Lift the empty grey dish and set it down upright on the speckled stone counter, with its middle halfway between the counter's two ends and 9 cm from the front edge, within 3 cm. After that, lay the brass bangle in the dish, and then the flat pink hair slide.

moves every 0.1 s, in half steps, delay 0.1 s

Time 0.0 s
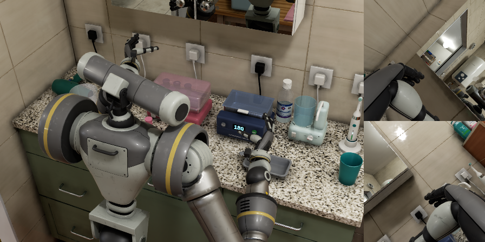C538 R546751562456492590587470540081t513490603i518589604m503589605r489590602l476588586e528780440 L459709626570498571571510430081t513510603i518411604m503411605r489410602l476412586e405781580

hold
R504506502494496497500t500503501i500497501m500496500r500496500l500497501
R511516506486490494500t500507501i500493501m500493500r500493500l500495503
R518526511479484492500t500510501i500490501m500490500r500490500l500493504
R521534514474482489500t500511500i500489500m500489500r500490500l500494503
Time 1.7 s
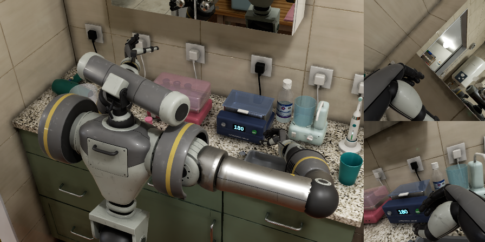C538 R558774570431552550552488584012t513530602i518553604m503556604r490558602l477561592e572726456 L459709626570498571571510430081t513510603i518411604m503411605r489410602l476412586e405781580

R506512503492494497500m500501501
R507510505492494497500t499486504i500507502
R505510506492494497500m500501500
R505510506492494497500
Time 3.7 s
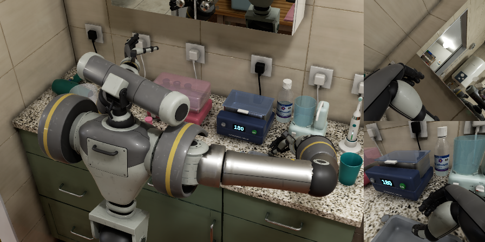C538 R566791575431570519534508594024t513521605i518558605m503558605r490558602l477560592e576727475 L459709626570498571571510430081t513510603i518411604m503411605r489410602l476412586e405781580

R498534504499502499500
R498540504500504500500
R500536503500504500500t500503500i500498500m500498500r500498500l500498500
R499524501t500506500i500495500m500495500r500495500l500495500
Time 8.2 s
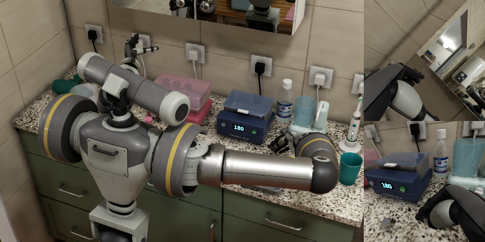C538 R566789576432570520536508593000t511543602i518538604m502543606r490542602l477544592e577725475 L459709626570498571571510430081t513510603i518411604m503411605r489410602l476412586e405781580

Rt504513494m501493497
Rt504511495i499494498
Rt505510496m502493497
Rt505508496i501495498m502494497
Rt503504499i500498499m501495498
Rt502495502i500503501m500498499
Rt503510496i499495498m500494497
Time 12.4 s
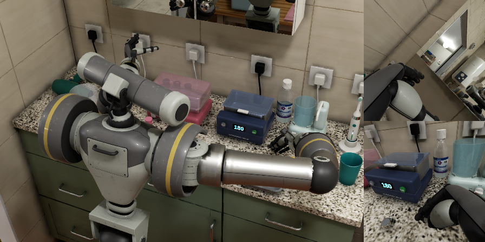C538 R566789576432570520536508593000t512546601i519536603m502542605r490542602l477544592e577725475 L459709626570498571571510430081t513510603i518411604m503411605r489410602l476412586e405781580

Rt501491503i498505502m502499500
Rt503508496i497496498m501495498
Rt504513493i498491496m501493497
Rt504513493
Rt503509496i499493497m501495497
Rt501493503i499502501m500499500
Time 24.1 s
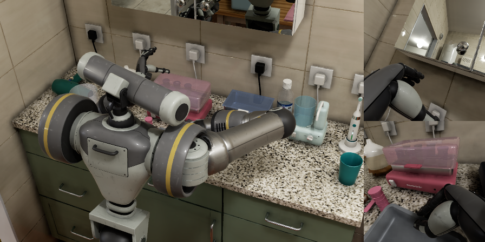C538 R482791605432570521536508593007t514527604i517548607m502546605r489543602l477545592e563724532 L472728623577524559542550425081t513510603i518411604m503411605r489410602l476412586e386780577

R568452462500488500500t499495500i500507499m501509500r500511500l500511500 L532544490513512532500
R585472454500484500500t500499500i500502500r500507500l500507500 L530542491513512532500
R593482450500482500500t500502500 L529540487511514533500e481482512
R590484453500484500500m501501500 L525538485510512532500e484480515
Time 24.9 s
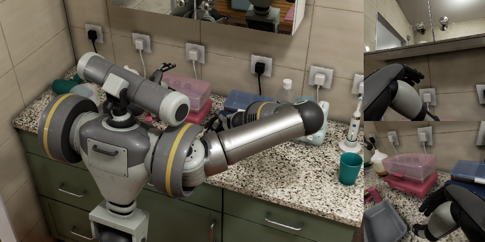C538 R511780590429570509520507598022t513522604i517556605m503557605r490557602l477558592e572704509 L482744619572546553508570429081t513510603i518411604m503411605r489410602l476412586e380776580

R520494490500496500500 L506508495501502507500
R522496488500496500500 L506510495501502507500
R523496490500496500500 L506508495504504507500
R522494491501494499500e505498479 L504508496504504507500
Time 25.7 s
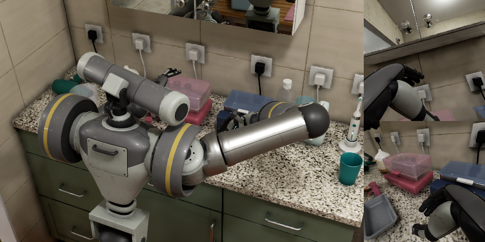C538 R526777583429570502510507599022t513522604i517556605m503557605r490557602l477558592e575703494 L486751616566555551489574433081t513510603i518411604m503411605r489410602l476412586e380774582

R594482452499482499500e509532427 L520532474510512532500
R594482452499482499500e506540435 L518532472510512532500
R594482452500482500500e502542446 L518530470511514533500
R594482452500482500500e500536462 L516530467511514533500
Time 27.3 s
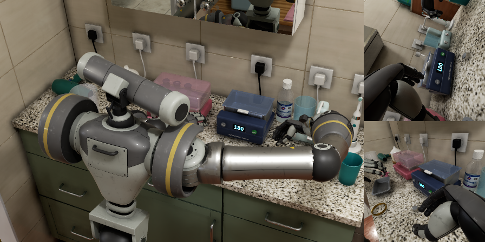C538 R567769562431570484485508599022t513522604i517556605m503557605r490557602l477558592e577715477 L498777583514579559409534476081t513510603i518411604m503410605r489410602l476412586e406768592

L512530457510512532500
L510532461511512533500
L511538465511512530500
L516556467508508523500e537510485
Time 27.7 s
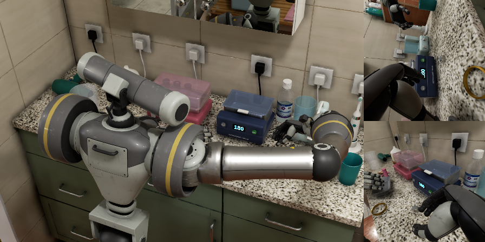C538 R567769562431570484485508599022t513522604i517556605m503557605r490557602l477558592e577715477 L500784575500576565402512486081t513510603i518411604m503410605r489410602l476412586e417769590

L515568470505506514500e528518480
L515564475504504510500e516520479
L511550485501502507500e509514483
L505526493500502503500
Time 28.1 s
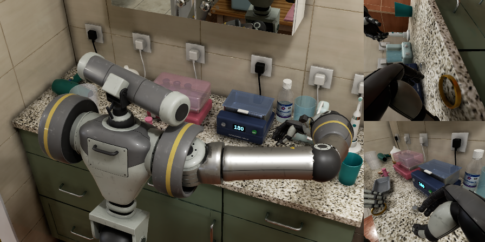C538 R567769562431570484485508599022t513522604i517556605m503557605r490557602l477558592e577715477 L503797569495573568400501491081t513510603i518411604m503410605r489410602l476412586e422773586

hold
L500500500
hold
hold
Li499500500m500511500r500504501
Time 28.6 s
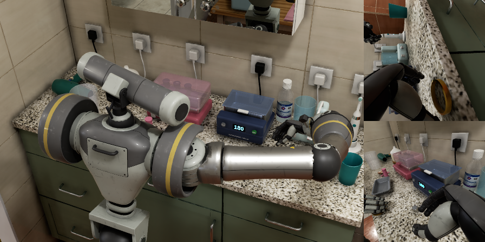C538 R567769562431570484485508599022t513522604i517556605m503557605r490557602l477558592e577715477 L503799568495573568400501491081t513510603i518411604m503410605r489410602l476412586e421773586

Li497500500m500533492r500524499l501513505
Li496500500m501548473r501551481l504539502
Li496500500m502540461r502550460l506553481
Lm502520466r503529456l504540462
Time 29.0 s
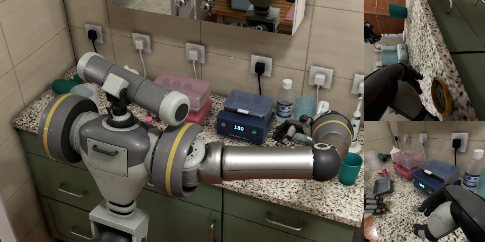C538 R567769562431570484485508599022t513522604i517556605m503557605r490557602l477558592e577715477 L504799568495573568400501491063t513510603i514411604m504458581r490459585l479451587e421773586

Ll503517464
Lr500500489l501502482
Lr500500497l501500496
L500504500t500498501i500503501l500499497
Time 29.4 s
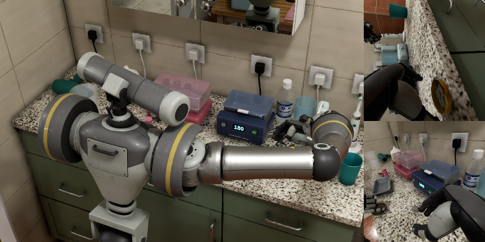C538 R567769562431570484485508599022t513522604i517556605m503557605r490557602l477558592e577715477 L503799568495573568400501491060t513511603i513412604m505463563r492466556l482468553e421773586

L499514501t500499501i500502501
L498522504t500494502i500506502m500500499r500500499
L498524504t500498500i500501500
L499520501t500496501i500503500
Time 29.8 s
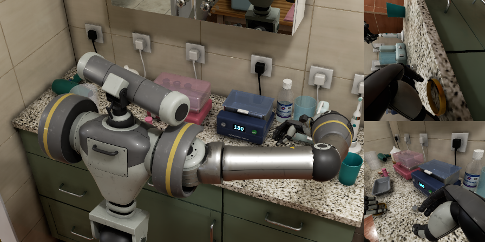C538 R567769562431570484485508599022t513522604i517556605m503557605r490557602l477558592e577715477 L503803569495573568400501491054t513506604i513417606m505463562r492466555l482467550e420774586

L500510500t500494500i500505499
L500504500t500491500i500506499
Lt500489500i500506499
Lt500490500i500507500
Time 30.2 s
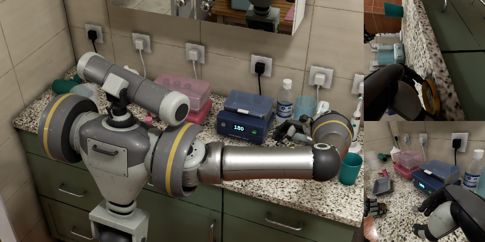C538 R566769562431570484485508599022t513522604i517556605m503557605r490557602l477558592e577715477 L503805569495573568400501491042t512498604i513425605m505463562r492466555l482467550e419774585

Lt501495500i500504500
Lt501499500i500501500
Lt501494500i500506500m500500499r500500499l501500499
Lt501488500i500512500m500500497r500500497l501500498
Lt501486500i501514500
L500494500t501485499i501514499m500500497l500500498
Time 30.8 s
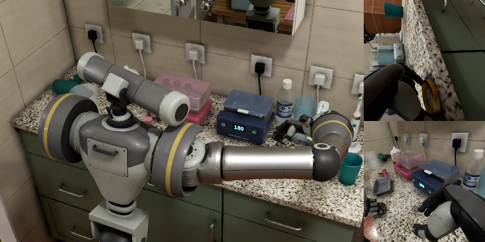C538 R566769562431570484485508599022t513522604i517556605m503557605r490557602l477558592e577715477 L503805569495573568400501491037t512495604i512427606m505463560r492466553l482467548e419774585

L500478500m500500497r500500498l500500498
L501460501i501514499r500500498
L500448500m500500497r500500498l501500498
L499452499e516482512
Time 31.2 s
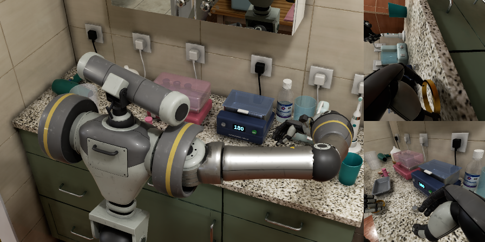C538 R566769562431570484485508599022t513522604i517556605m503557605r490557602l477558592e577715477 L503797569495573568400501491037t512494604i512427605m506463556r492466551l482467546e421773586

L500472500m500500498r500500498l500499498
Lm500500498r500500498l500500498
hold
Lm500499498r500499498l500499499
L493500507500504500500
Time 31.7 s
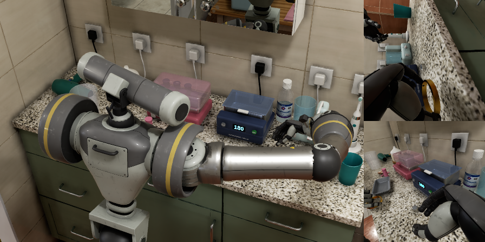C538 R566769562431570484485508599022t513522604i517556605m503557605r490557602l477558592e577715477 L503793569495573568400501491037t512494604i512427605m506463554r492466549l482467544e422771588

L475498526500514500500
L457496545500522500500
L444494560500530500500r500499499l500500499
L438492565500534500500e369434541
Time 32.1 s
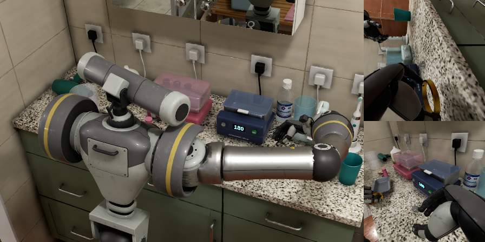C538 R566769562431570484485508599022t513522604i517556605m503557605r490557602l477558592e577715477 L497793576503573568400501504037t512494604i512427605m506462553r492465547l482465543e405765595

L435492565500534500500e367424530
L436494564500534500500e369422514
L438496565500536500500
L441500563497532500500
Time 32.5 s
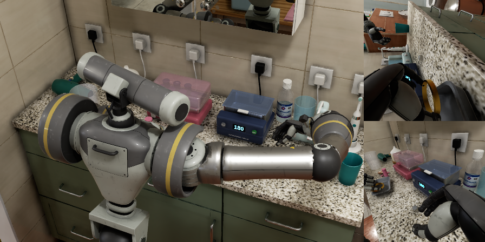C538 R566769562431570484485508599022t513522604i517556605m503557605r490557602l477558592e577715477 L483791590521573566405500530037t512494604i512427605m506462553r492465547l482465542e376748598

L450512552499526499500
L466530537500518500500
L482546519500508500500
L495550507t500487499r499499500
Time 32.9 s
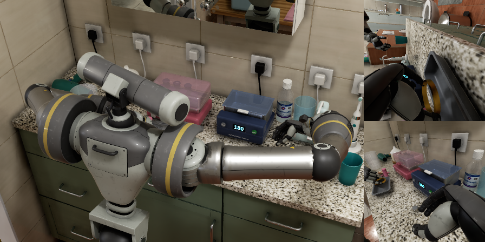C538 R566769562431570484485508599022t513522604i517556605m503557605r490557602l477558592e577715477 L473796600532573561411501545037t512494604i512427605m506462553r492465547l482465542e365742594

L499540501
L500526500
hold
hold
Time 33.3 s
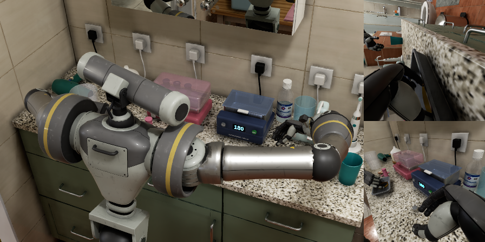C538 R566769562431570484485508599022t513522604i517556605m503557605r490557602l477558592e577715477 L473803600532573561411501546037t512494604i512427605m506462553r491464547l482465542e365745593

L500500500
hold
Lt500492500i501509500
L500502500t500499500i500501500
Lt500501500i500499500
hold
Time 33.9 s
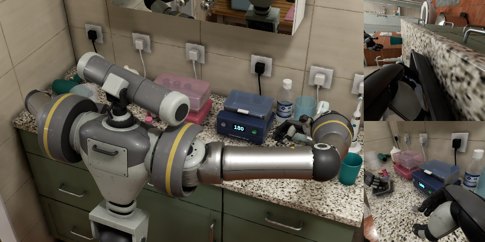C538 R567769562431570484485508599022t513522604i517556605m503557605r490557602l477558592e577715477 L473804600532573561411501546040t512496604i512426605m506462553r491464547l482465542e365746593

Lt500501500i500499500
Li500499500
L500488500t500504500i500496500
L500458500t500507500i500492500m500501504r500500501l500501503
L497436503497498500500t500502500i500498500m500500505r500502505
L493436507496492498500t501503500i500497500m500500505r500501504l501501505
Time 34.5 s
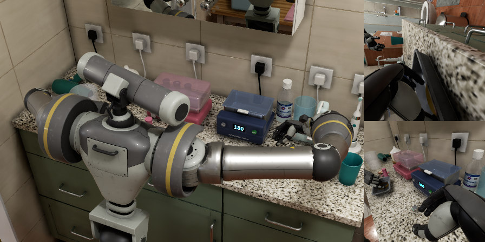C538 R566769562431570484485508599022t513522604i517556605m503557605r490557602l477558592e577715477 L473798600532573561411501545048t511501604i512419605m506463554r491464547l481466544e364741594

L488448511494482497500t501504501i500496500m500500505r500502505e486474499
L485464514490472495500t501508500i501491499m500501504r500501504l500500503
L484476515489466494500t501507499m500501504r500501504
L482482516487464495500r500500502l500500501
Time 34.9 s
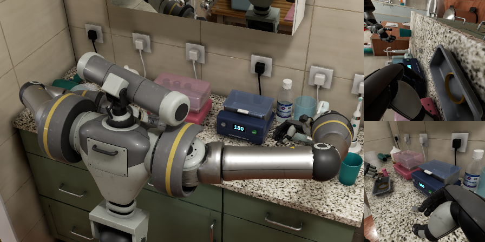C538 R567769562431570484485508599022t513522604i517556605m503557605r490557602l477558592e577715477 L470788602524576561405506530056t513507604i513413605m506463561r491466554l482467548e361738593

L481480518487464495500i500498499r500500501l501500501
L481480518489464494500
L481482518489466494500
L482482519489466494500
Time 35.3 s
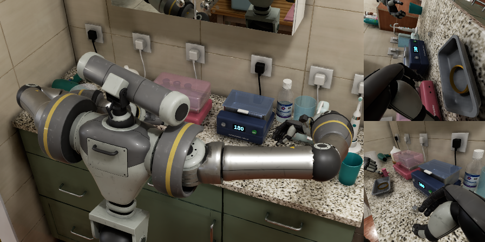C538 R566769562431570484485508599022t513522604i517556605m503557605r490557602l477558592e577715477 L465783606511581558401512503058t513510603i513414605m506464562r491466555l482467549e360739592

L481482518487464495500l500501501
L481484518487464495500
L481486520489464494500e504494504
L481488520489464494500
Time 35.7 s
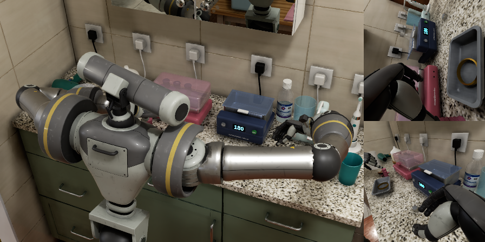C538 R567769562431570484485508599022t513522604i517556605m503557605r490557602l477558592e577715477 L460780610500586552405515474058t513510603i513415605m506464562r491466555l482467550e360739592

L481490520487466495500
L481492520487466495500
L479496522489464494500
L481500523489464494500
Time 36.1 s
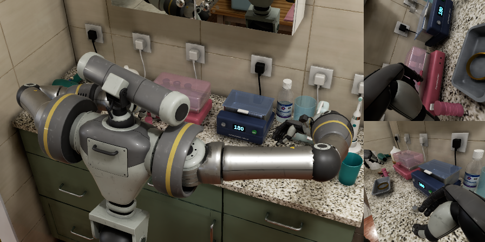C538 R566769562431570484485508599022t513522604i517556605m503557605r490557602l477558592e577715477 L455778614491590542416516449058t513510603i513415605m506464562r491466555l482468550e360739593

L481502523487464495500
L481504523487466495500
L480508526487466495500
L480510526487464495500
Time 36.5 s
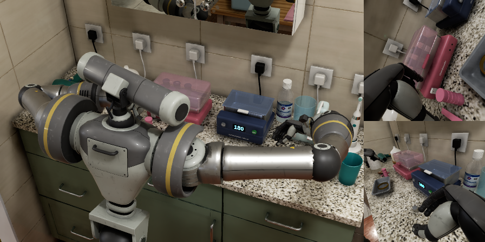C538 R567769562431570484485508599022t513522604i517556605m503557605r490557602l477558592e577715477 L451779619486594531433514427058t513510603i513415605m506464562r491466555l482468550e362740593

L480512526489464494500
L480514526489466494500e507500505
L482516525487466495500e508500506
L483516523487464495500
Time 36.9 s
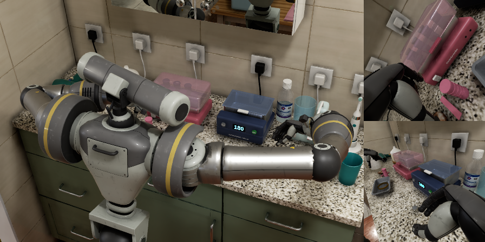C538 R566769562431570484485508599022t513522604i517556605m503557605r490557602l477558592e577716477 L446782624483597517456509410058t513510603i513415605m506464562r491466555l482468550e363741594

L486524521490468495500
L489540518492474497500
L489552515493480498500
L495558510496486498500
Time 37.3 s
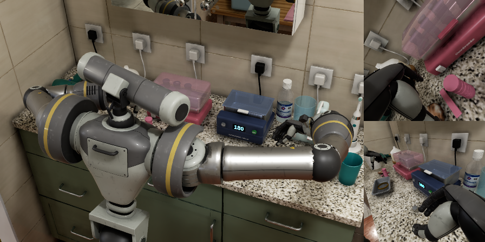C538 R567769562431570484485508599022t513522604i517556605m503557605r490557602l477558592e577715477 L443789628484599506478502402058t513510603i513415605m506464562r491466555l482468550e365745594

L501550504499492499500
L501526501499496499500
L500506500
hold
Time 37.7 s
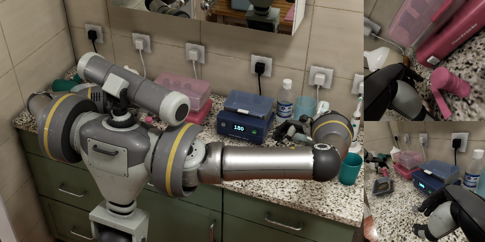C538 R567769562431570484485508599022t513522604i517556605m503557605r490557602l477558592e577715477 L443797629485599503484501401058t513510603i513415605m506464562r491466555l482468550e366748593

hold
L500514500
L500528500
L503532500
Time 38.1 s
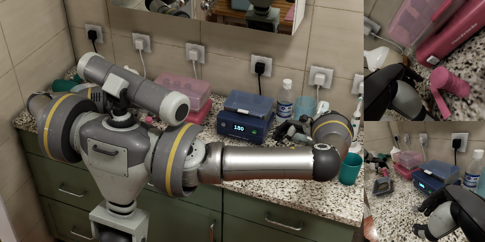C538 R567769562431570484485508599022t513522604i517556605m503557605r490557602l477558592e577715477 L443799629485599503484501401058t513510603i513415605m506464562r491466555l482468550e367749593

L503528500t500499500i500502500e506506500
L501520499t500496501i500505500
L500508500t500492501i500508500
Lt499490501i499507499
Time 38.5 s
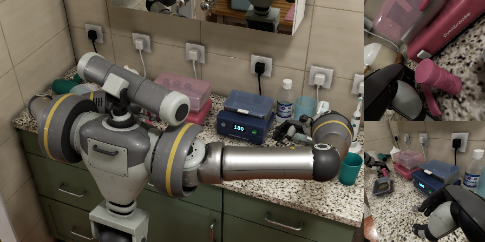C538 R567769562431570484485508599022t513522604i517556605m503557605r490557602l477558592e577715477 L443804629485599503484501401053t513508604i513420607m506464562r491466555l482468550e367750593

Lt500489500
Lt500496500i500499500
Lt501491502i501504502m500500498r500500498l500499498
Lt501487502i501511502m500500497l501500498
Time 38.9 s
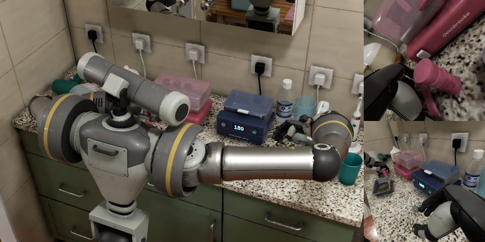C538 R567769562431570484485508599022t513522604i517556605m503557605r490557602l477558592e577715477 L443804629485599503484501401047t513502604i512421605m506464562r491466555l482468550e367750593

L499502501r500500497l501500498
Lt501487501i501512501m500500497l501500498
L499500501m500500497r500500498
L499488501r500500498l500500498
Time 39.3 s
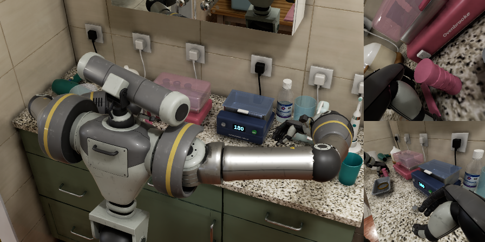C538 R567769562431570484485508599022t513522604i517556605m503557605r490557602l477558592e577716477 L443804629485599503484501401045t513500605i513422606m506464559r491467552l482467547e367750593

L500470500m500500497r500500498l500500498
L500448500
L500434500m500500497r500500498l500499498
L500436500
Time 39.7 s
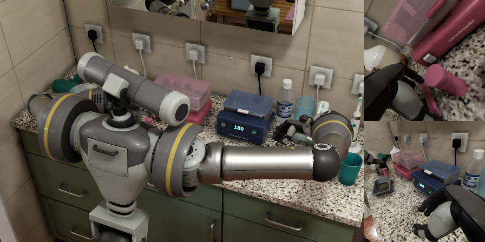C538 R567769562431570484485508599022t513522604i517556605m503557605r490557602l477558592e577715477 L443796629485599503484501401045t513500605i513422606m506464555r492467550l482467545e366746594

L500446500
L500470500m500499499r500499499l500499499
L500490500
hold
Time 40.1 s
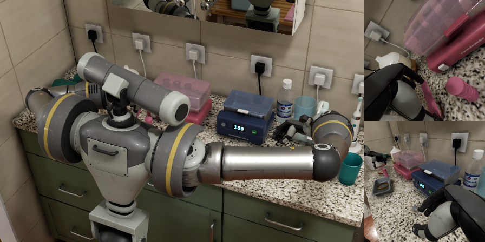C538 R567769562431570484485508599022t513522604i517556605m503557605r490557602l477558592e577715477 L443787629485599503484501401045t513500605i513422606m506463553r492466549l482466544e366744594

hold
L505492493500512500500r500499499e496488501
L511484485500524500500e489482500
L512480481500530500500
